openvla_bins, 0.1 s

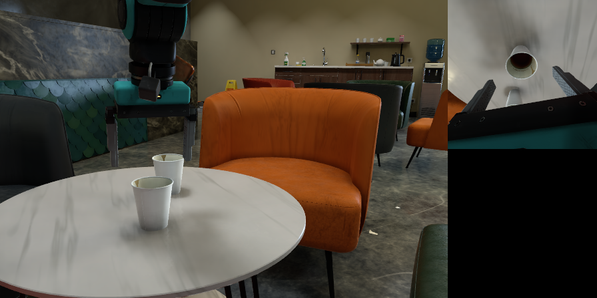R -120 11 609, -8 93 37, -93 7 -36, 110. Camera 818, 1 -98 -21

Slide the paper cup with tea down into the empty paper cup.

128 134 130 128 128 128 232
